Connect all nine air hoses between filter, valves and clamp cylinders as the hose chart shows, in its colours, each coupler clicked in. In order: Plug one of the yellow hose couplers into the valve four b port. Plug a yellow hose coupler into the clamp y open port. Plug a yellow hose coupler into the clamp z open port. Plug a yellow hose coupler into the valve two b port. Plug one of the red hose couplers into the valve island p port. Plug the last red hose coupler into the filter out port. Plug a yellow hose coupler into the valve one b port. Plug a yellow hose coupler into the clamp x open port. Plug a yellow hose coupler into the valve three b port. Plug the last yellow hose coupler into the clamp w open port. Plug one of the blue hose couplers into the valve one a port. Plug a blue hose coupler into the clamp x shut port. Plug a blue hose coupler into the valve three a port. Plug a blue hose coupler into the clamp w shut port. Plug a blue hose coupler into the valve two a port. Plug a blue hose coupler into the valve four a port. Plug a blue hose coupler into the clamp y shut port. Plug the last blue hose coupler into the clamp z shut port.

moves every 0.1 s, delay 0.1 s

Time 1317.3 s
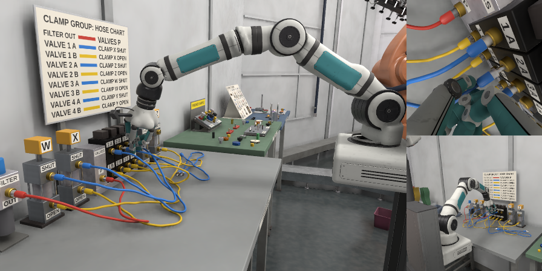C512 R442565498471595514525493597016t500490649i480506593m517523647r496509647l512504624e559477486

R501498501500495502500
R501499501501494502500
R501499501501494502500
R501499501500495502500
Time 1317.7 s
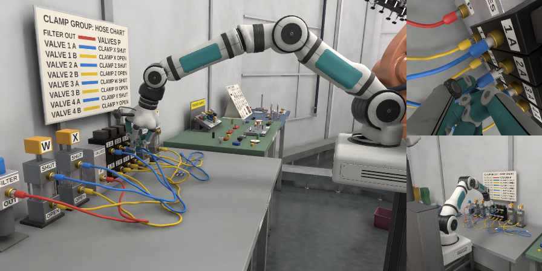C512 R442564498467594513518493598016t500490649i480506593m517523647r496509647l512504624e560475487

R500498501500497501500
R500498502500498500500
hold
hold
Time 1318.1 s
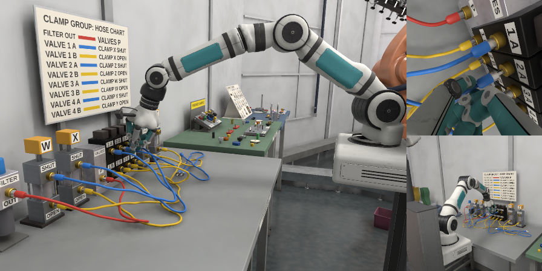C512 R442564498466593511512493599016t500490649i480506593m517523647r496509647l512504624e561475487

hold
R500498501
R499499501
R499499502
R499498502
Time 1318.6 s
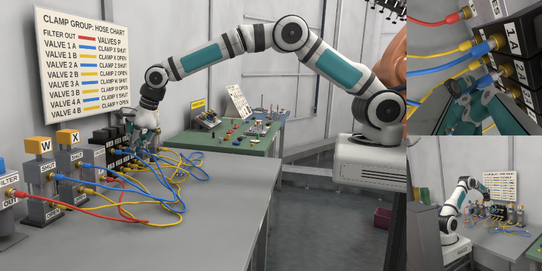C512 R442565498466593511512493599016t500490649i480506593m517523647r495509647l512504624e561475487

R498498502500500501500
R498499502
hold
hold
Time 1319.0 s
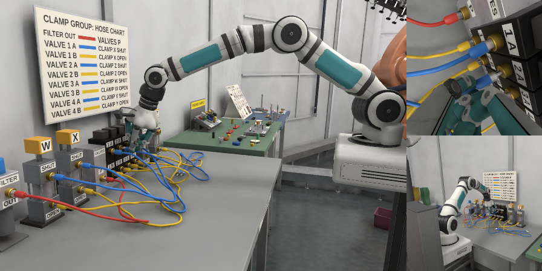C512 R441565498465593511512493599016t500490649i480506593m517523647r493508648l512504624e560475487

R499499502
R498499502
R498498503
R498499503
R498499502
